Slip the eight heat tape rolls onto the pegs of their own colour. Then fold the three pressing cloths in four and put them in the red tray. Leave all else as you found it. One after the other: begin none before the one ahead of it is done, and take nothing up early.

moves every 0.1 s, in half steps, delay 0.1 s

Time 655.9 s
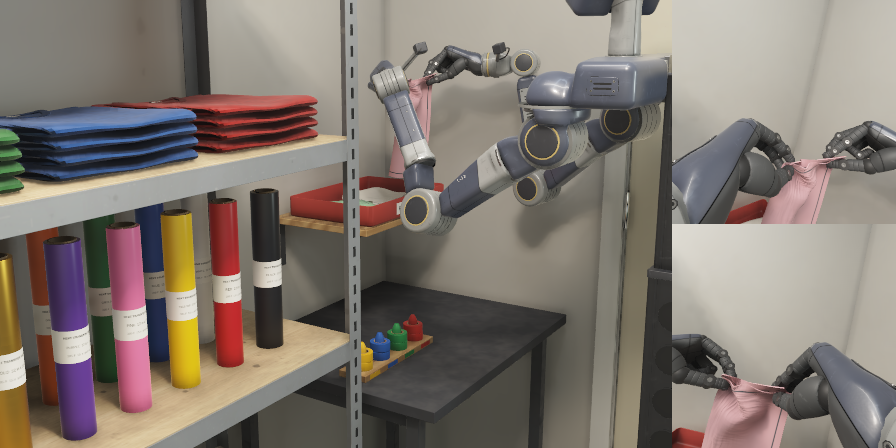C513 R555526778419559504451429552000t515538625i523549625m504550626r490543556l478542551e621592757 L538529762549541577559550437000t515458622i523445624m505447624r490457556l478459551e545587664

R506520502 L506520500
R506526502498500498500 L504524502
R506528502 L504528502
R506528502 L506530502
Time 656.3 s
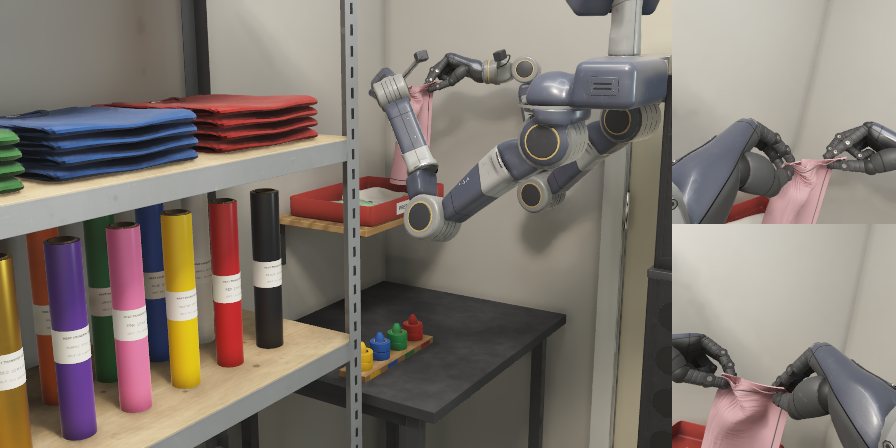C513 R556532778419559503451430552000t515538625i523549625m504550626r490543556l478542551e624596755 L538535762549541577559550437000t515458622i523445624m505447624r490457556l478459551e547591662

R504528502500500498500 L504530502
R504526500498500498500 L502528502
R502526498498500498500 L504526502
R500526500498500498500 L504526500
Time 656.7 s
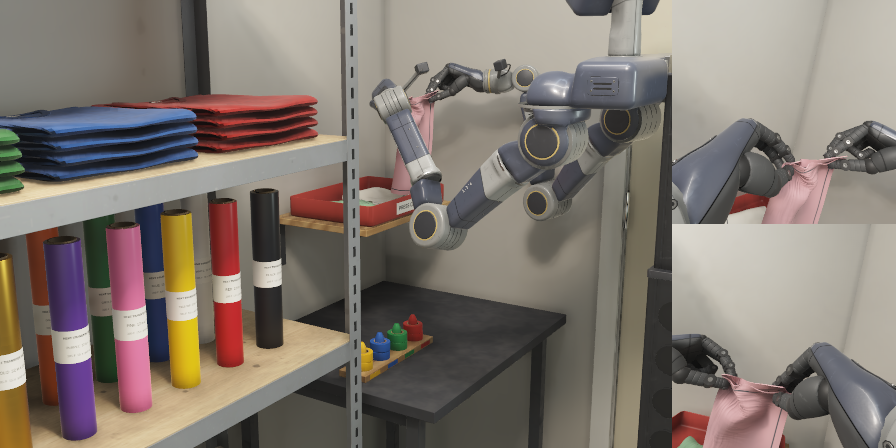C513 R557538779420560502450432553000t515538625i523549625m504550626r490543556l478542551e627601752 L539541763549541577559550437000t515458622i523445624m505447624r490457556l478459551e550595661

R498526502498500498500 L500526500
R496528504498500498500 L496526502
R491524509 L488522507
R485516513 L483520511
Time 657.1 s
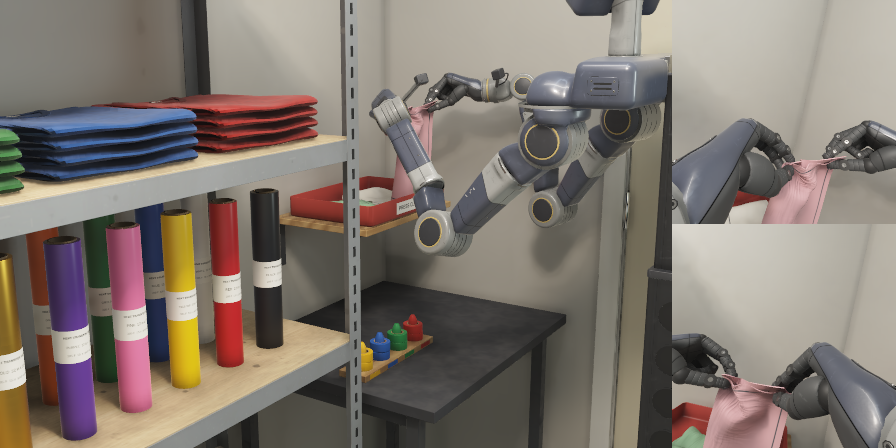C513 R555544780421561502449433554000t515538625i523549625m504550626r490543556l478542551e629604749 L538547765549541577559550437000t515458622i523445624m505447624r490457556l478459551e551597660

R483514515 L481516515
R483514515 L481514517
R483514517 L481512515
R483512517 L483512515
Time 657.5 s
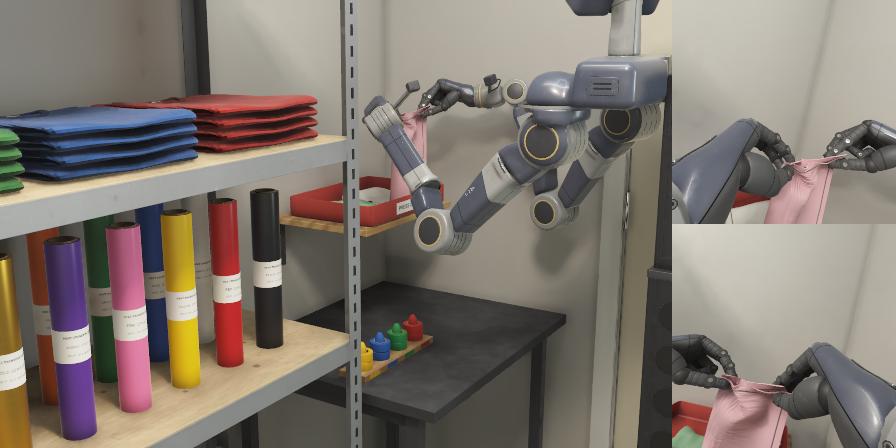C513 R551548784421561501449433554000t515538625i523549625m504550626r490543556l478542551e630604748 L533551769549541577559550437000t515458622i523445624m505447624r490457556l478459551e551596661

R483510515 L483512515
R481510513 L483512515
R479514513 L483512515
R479516513 L481510513
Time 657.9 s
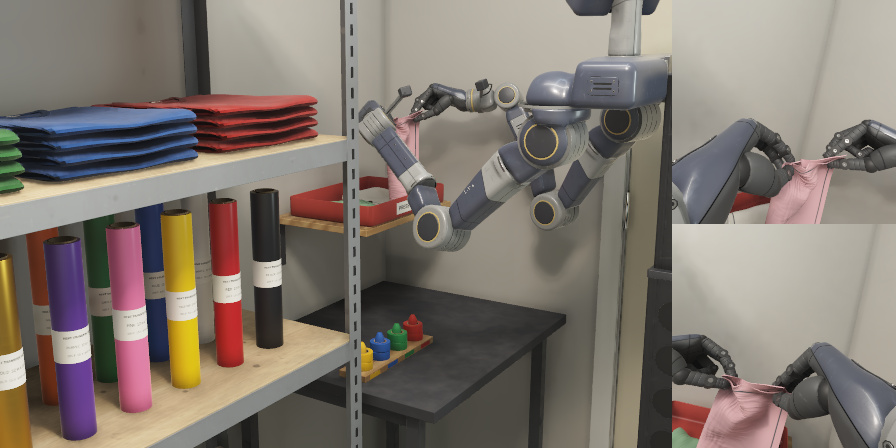C513 R546550788421561501449433554000t515538625i523549625m504550626r490543556l478542551e629604748 L529554773549541577559550436000t515458622i523445624m505447624r490457556l478459551e551594663

R483518515 L481510513
R485518515 L483512513
R487516515 L485516513
R487516513 L485516513498498500500e492488504
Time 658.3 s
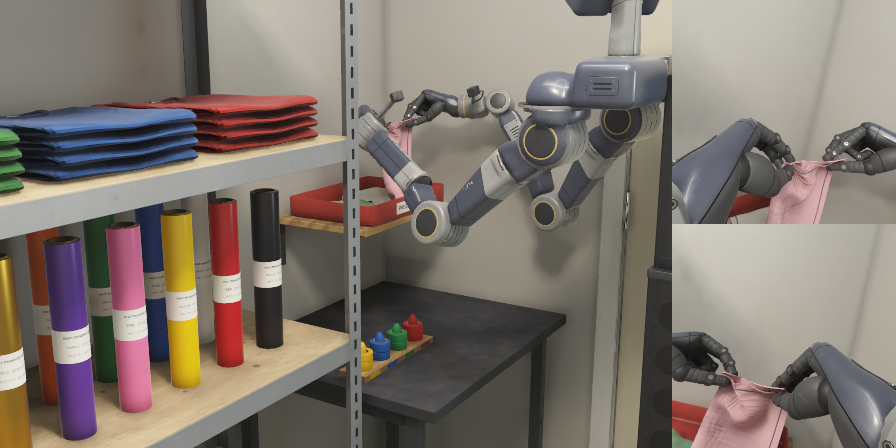C513 R543555792421561501449433554000t515538625i523549625m504550626r490543556l478542551e630605748 L525557776549541577559550437000t515458622i523445624m505447624r490457556l478459551e550593665

R487518511 L483516511
R485520509 L481516509498500498500
R485522509 L483518511
R485520511 L485518513
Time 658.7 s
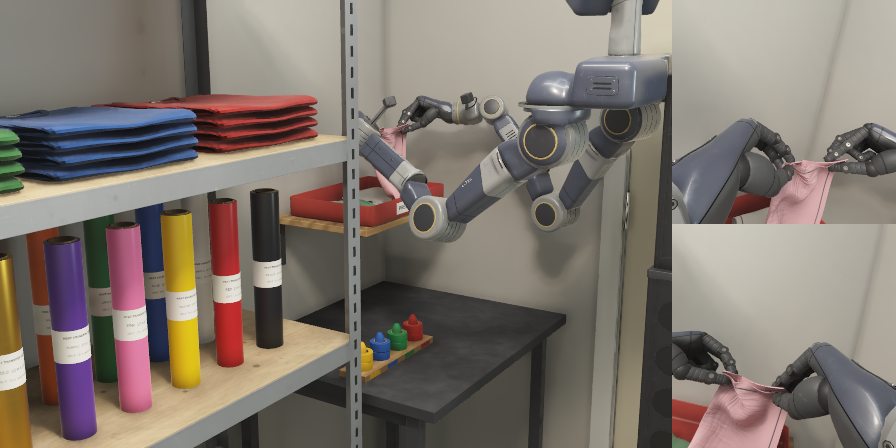C513 R539559795421561501449433554000t515538625i523549625m504550626r490543556l478542551e630605747 L521561779549541577559549436000t515458622i523445624m505447624r490457556l478459551e549590666

R485518513 L487520511498498498500
R485518513 L487518509
R485520509 L485518509
R486522507 L485520509498500498500
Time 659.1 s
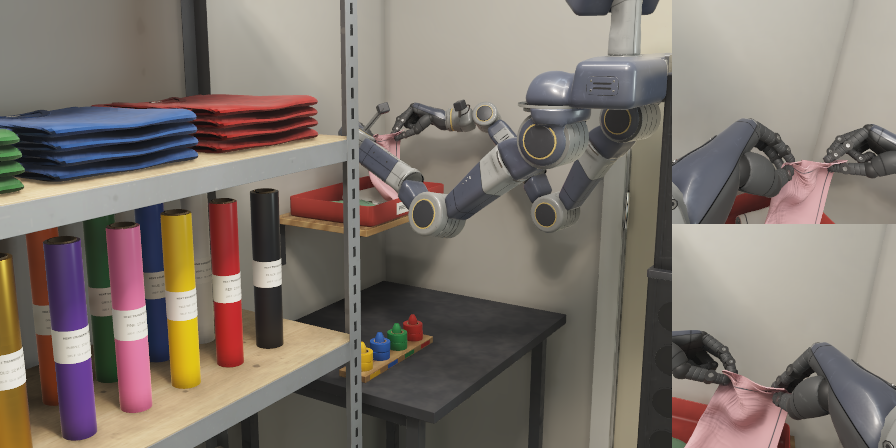C513 R535564798421561501449433554000t515538625i523549625m504550626r490543556l478542551e630605747 L518565782549542577560547436000t515458622i523445624m505447624r490457556l478459551e549588668

R487522509 L487522511
R487522509 L487522511498500498500
R489522509 L489520509
R489522509 L492518506498500498500
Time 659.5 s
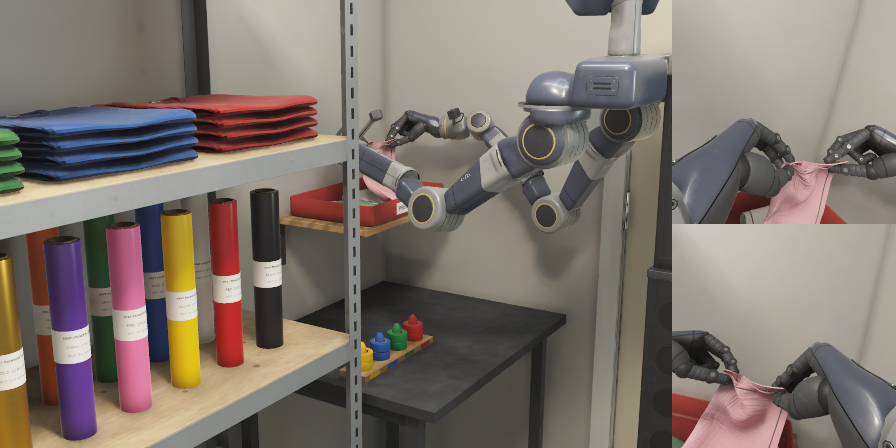C513 R532569801421561501449433554000t515538625i523549625m504550626r490543556l478542551e630606746 L514570785550542576561546435000t515458622i523445624m505447624r490457556l478459551e549586670

R491522509500500498500 L492520506
R492522506498500498500 L492522504498500498500
R494522504498502498500 L494522502
R496522502498502498500 L496520500
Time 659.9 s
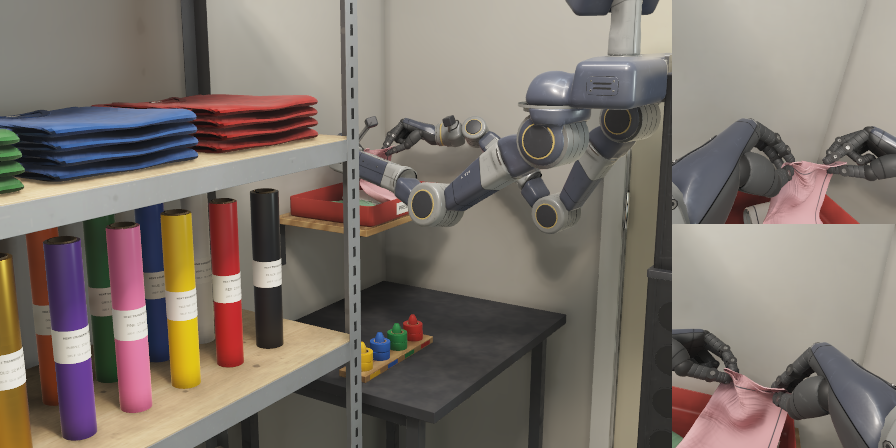C513 R530574803422562501448434555000t515538625i523549625m504550626r490543556l478542551e630606746 L512576787551543575561544434000t515458622i523445624m505447624r490457556l478459551e549584672

R498518502498500498500 L498516500
R500510502498500498500 L498514500498500498500
R500504500
hold
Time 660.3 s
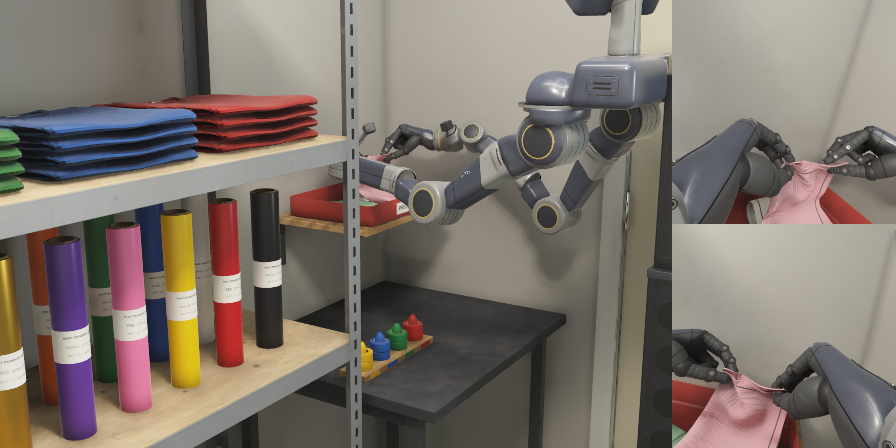C513 R529577803423563500448436556000t515538625i523549625m504550626r490543556l478542551e631606746 L512579788551543575561542434000t515458622i523445624m505447624r490457556l478459551e549584673

hold
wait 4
L502498494
hold
hold
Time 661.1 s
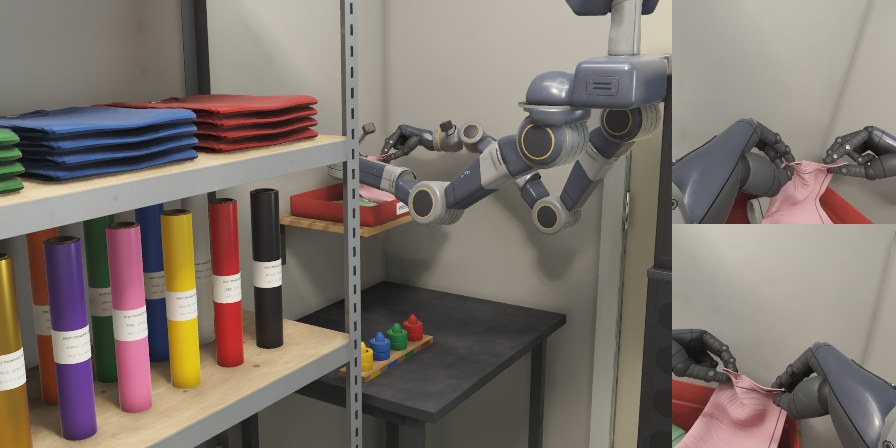C513 R529578803423563500448436556000t515538625i523549625m504550626r490543556l478542551e631606746 L512579787551543575561542434000t515458622i523445624m505447624r490457556l478459551e549584673

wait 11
R506498494500500498500 L508498494
R509500487498500496500 L511500487496504500500
R515500481496500494500 L513500483494506502500
R519500479494500494500 L513498479494506502500
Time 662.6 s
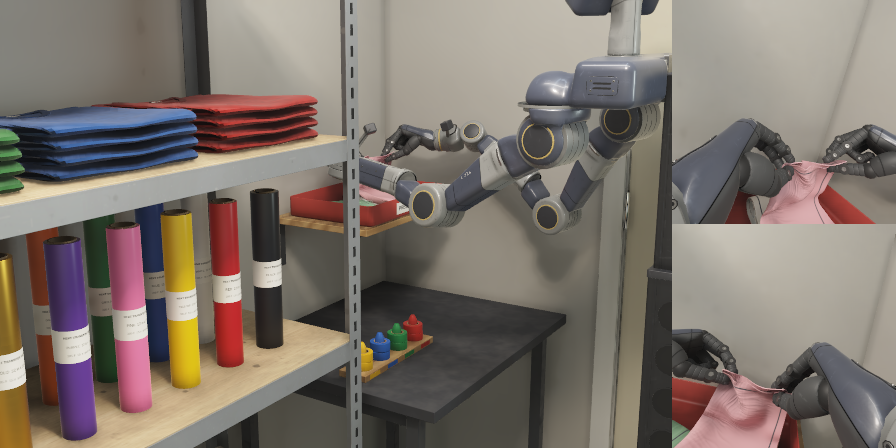C513 R531578802424565499447438557000t515538625i523549625m504550626r490543556l478542551e631607745 L513579786552544573560541432000t515458622i523445624m505447624r490457556l478459551e549585671

R521500477494500494500 L515500477492508500500
R519500477494500492500 L515500477492508500500
R517502481492500493500 L517502479492508502500
R515504483492500493500 L517504481492508502500
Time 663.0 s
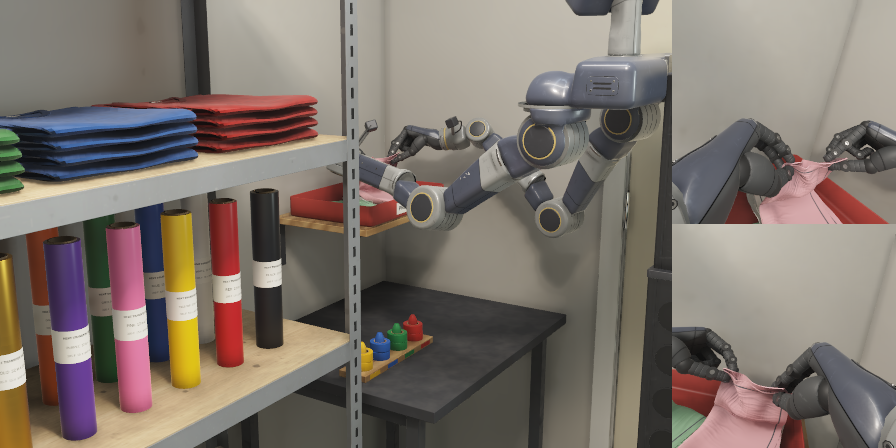C513 R534578797427568496444443560000t515538625i523550625m504550626r490543556l478542551e632608744 L516580782555549567556538426000t515458622i523445624m505447624r490457556l478459551e548587669

R515504483494500492500 L517504481492508502500
R513506481494500494500 L517504481492508502500
R513508481494498494500 L517504481492506502500
R511506481494498492500 L517504481492506502500
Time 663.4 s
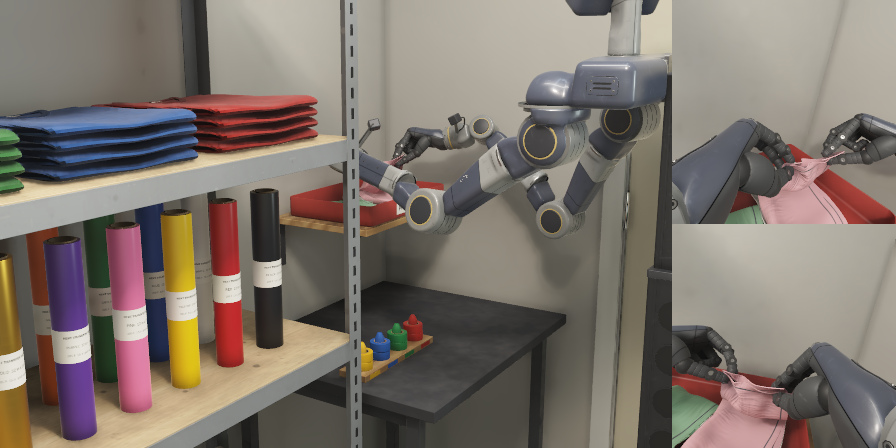C513 R537580794430571492441450563000t515538625i523550625m504550626r490543556l478542551e633609742 L519581778558554561551535421000t515458622i523445624m505447624r490457556l478459551e547588667

R511508483494500492500 L515508483492508502500
R511508485494500492500 L511510483492508502500
R509512485494500492500 L509510483492508502500
R509512487494500492500 L509512485492508502500
